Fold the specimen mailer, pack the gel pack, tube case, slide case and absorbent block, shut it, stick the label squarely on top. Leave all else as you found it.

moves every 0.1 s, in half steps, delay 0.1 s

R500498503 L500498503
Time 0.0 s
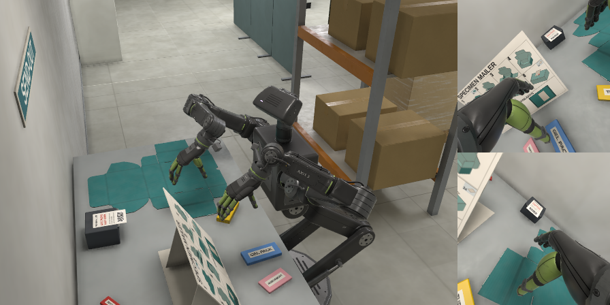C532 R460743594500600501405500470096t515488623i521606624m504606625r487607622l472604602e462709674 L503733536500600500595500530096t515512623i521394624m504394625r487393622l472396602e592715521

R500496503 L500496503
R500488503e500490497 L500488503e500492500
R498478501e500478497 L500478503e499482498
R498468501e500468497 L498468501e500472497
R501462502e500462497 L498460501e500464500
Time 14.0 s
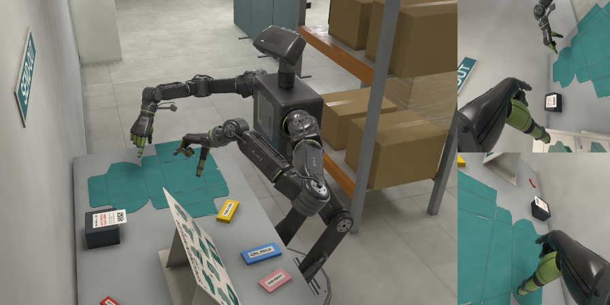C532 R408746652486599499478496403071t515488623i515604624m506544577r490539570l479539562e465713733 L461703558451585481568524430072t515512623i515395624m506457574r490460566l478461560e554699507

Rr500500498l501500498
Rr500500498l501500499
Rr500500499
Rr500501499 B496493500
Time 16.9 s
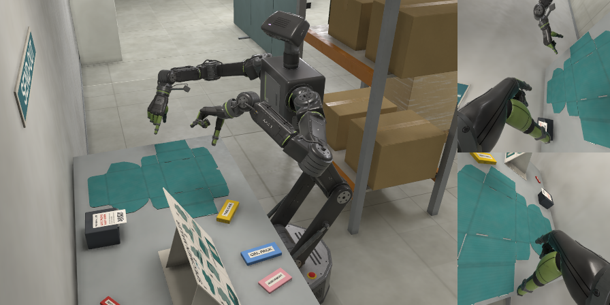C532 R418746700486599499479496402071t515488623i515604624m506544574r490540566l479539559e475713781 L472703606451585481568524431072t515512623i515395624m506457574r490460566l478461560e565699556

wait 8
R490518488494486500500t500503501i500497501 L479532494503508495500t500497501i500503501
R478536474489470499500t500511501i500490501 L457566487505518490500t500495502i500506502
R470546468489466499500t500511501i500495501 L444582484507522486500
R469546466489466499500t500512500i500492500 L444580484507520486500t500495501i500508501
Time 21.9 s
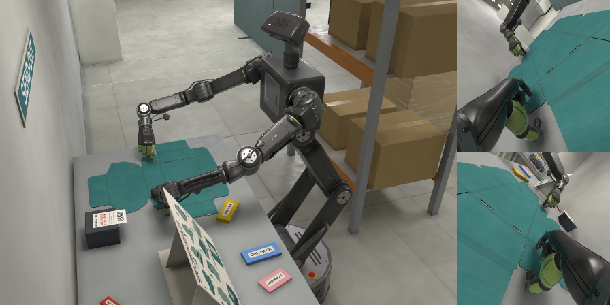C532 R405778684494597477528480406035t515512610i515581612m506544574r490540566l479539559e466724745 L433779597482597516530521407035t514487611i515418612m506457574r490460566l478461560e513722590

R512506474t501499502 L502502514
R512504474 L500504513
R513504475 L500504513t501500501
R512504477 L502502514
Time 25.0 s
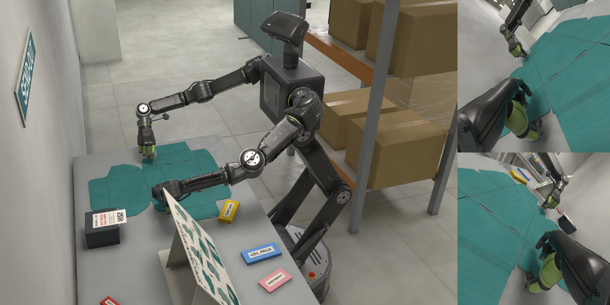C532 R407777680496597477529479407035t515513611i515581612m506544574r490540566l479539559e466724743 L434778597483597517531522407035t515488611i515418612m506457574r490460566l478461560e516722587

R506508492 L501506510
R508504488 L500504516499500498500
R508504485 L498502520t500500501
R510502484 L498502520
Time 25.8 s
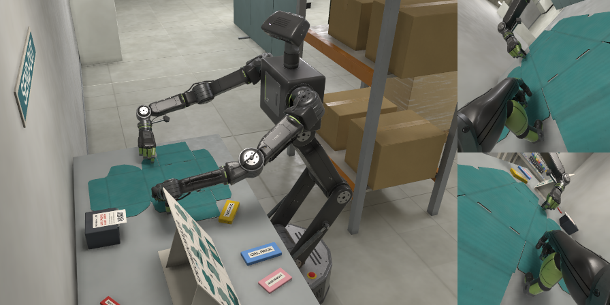C532 R407778678496597478529480406037t515510611i515581612m506544574r490540566l479539559e466724740 L433779599484597515532520407037t515490611i515418612m506457574r490460566l478461560e515723588

R508504491t501504500 L501502510504500502500
R508496491492498499500 L501494510510502505500t501496500
R509486492485498497500t500505500 L502486509514502507500t500495500
R509478492479496497500 L504478507518502508500
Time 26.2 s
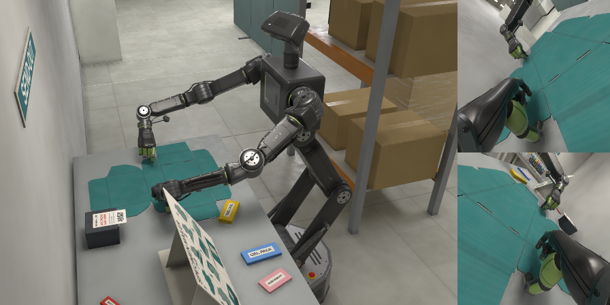C532 R407777678496597475529477407037t516510612i515581612m506544574r490540566l479539559e466725740 L433778599482597518531523408038t516491612i515418612m506457574r490460566l478461560e516723588

R510472494476496497500t500506499e498498504 L505472509520504511500t500493499
R510468494475496498500t499507498 L505470512520506514500t499493498
R511466491476496500500t499508498 L503468516520504514500t499492497
R516458476484496506500 L499458530510502515500t499491497
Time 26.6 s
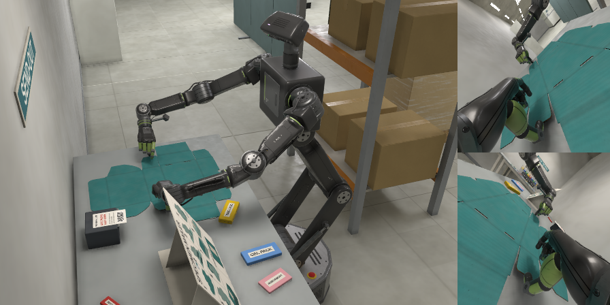C532 R407772678498592460530463412038t516509612i515581612m506544574r490540566l479539559e466725743 L433773599475592531527537411039t516491613i515418612m506457574r490460566l478461560e517724587

R520448459493498514500t499509497 L495448546499502514500
R526450438502500511500 L489450567492502507500t500491497e515502487
R528466426507500505500t499509498 L481466579492500499500t501492498e493492501
R526486423507500499500 L476486579495500497500
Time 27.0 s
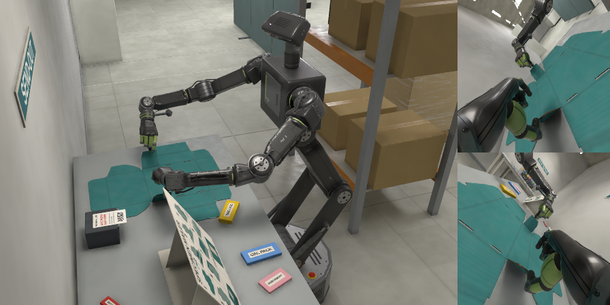C532 R411761670490591459533464413031t513516608i515581612m506544574r490540566l479539559e467726749 L432762608468591528524536410031t512484608i515418612m506457574r490460566l478461560e522725582

R523498425t503503498i501496496 L477498575499500496500t505498498i501504496
R521516435i500497499m500500499 L482514565i500503500m500500499
R518532447499500498500t502502498i501495499m500500497r500500498l500500498 L484532556t503497498i500506499m500500497r500500498l501500498
R514550461502500496500t501506499i501492499r500500497 L489548539503500497500t502492498i501509498r500500497l501500497
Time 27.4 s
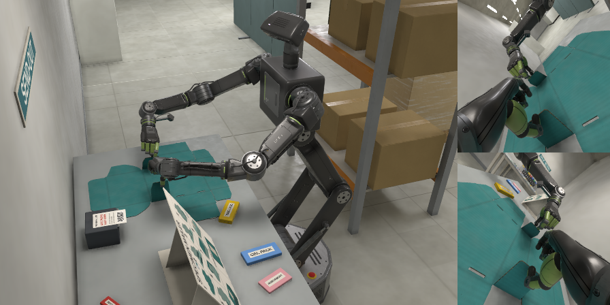C532 R415762655492592462533466412025t516521606i516578610m506544574r490540566l479539559e467726741 L426763622471592526525534409026t516480606i516421611m506457574r490460566l478461560e518725586

R509558474503500495500t501503500i501496499m500500497r500500497l501500497 L491558526502498493500t501494499i501507497m500500497r500500497
R504564489513502497500t500500501i500500499m500500497r500500497l501501498 L495564512492496488500t500499500i500501499m500500497r500500497l500500497
R501560502523504499500t501503500i501498497r500501498l500501498 L498560501480496486500t501496500i501503497m500500497l500499498
R498504507518504500500i501496497 L502502496485498489500t501495500i501505497m500500497r500499498
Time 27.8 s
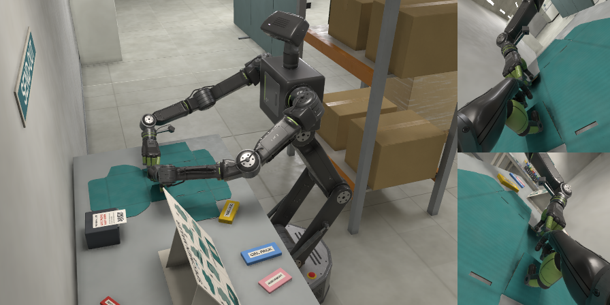C532 R416776650494595469531472409019t516525606i516574609m506544570r490540562l479540556e468728731 L424777626477595522529529409017t517474605i517428608m506457570r490460562l479461556e514728594

R499436508507502496500t501505499i501495497m500500499r500501499e483468514 L505438493495500494500t501494499l500499499
R506406516t500505499i500496499m500500498r500501499l500500499 L516406491502500496500t501494499i501504499m500499498r500499498l500499498e507466462
R517406525500500494500t500505499i500496499r500501498 L531408490503500495500t500495499i500504499m500499498e515468456
R535430544502500493500t500504500i500496500m500500498l501500499 L556430486502500493500t500495499i500504499r500499498
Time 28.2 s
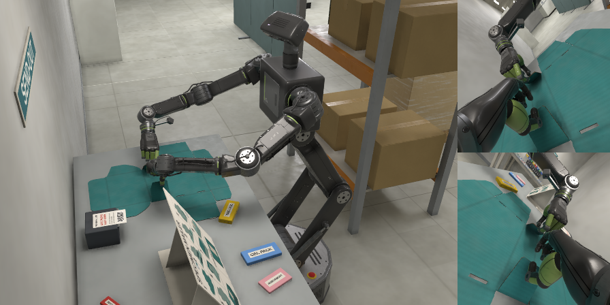C532 R416764653496597474529477407010t517531604i517568605m506544568r490541561l478540555e465723734 L426765624482597519531524408007t518467604i518434605m506456567r490459560l478459554e513723591

R554458559503500492500t500494502i500502502m500500507r500497504l501498503 L579460482502500493500t500496499i500504499
R564480572503500492500m500500506 L594480480502500490500t500500501i500501500m500501501r500500501l500500501
R567488572503500492500t499490502i499506502m500500506 L598488482502500490500t499508502i499496502m500501505r500502503l500500503
R568494573503500492500t499493501i499505501r500500502l500500502 L598494482501500492500t499516503i498489503m500500506r500501507l500500504
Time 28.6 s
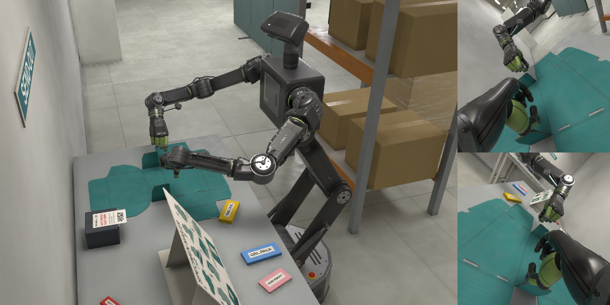C532 R427756666501597477528478407014t517527606i517569607m506543573r490539564l479538557e466723752 L443757620488597519533522408001t518463604i518438605m506456566r490459559l478459554e525722578

R568496573503500492500t499495500i499504500r500501501e529502583 L597496480501500492500t500511504i499494503m500500506l501502505
R567500572503500495500t499494500i499506500r500501501e533498582 L596502483502502493500t498512502i498490501m500500504
R568506570503500495500t500496500r500501501l500501501e538498578 L598508485500502494500t499506500i499496500
R571514568t499494501i499505501e545498577 L597514488502500496500t499509501i499492501e583488465
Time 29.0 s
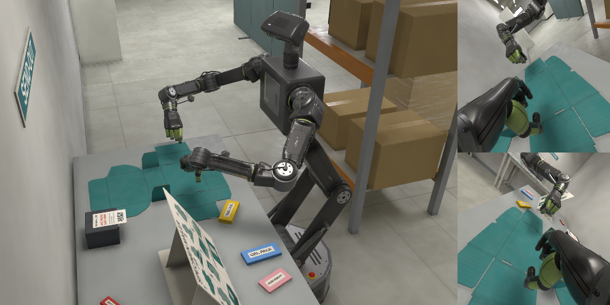C532 R442756682505598480527479406025t516519607i516575608m506543574r490539565l479539559e473724771 L464757616492598519533521408022t516479607i516427608m506457574r490459566l479461559e543723567

R570520566t499496502i499504502 L596518489t500504500i500497500
R568532560t499495504i499504504 L590532491t499506504i499494504
R560546551 L579546493
R539560530 L547560499
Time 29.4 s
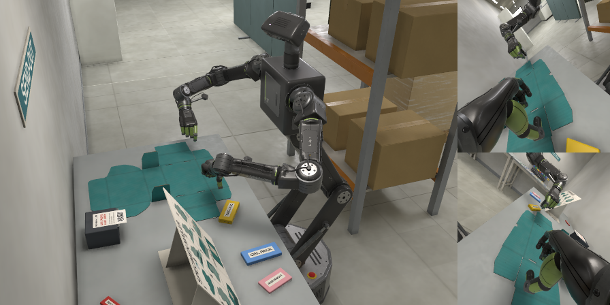C532 R457762696506598480527479406033t515514610i515581611m506543574r490540566l479539559e484723788 L484763614493598520534521408032t516486609i516420610m506457574r490459566l479461559e562720561

R518566508500498500500 L517566504
R504546499 L501546504
hold
R503500500 L503500500
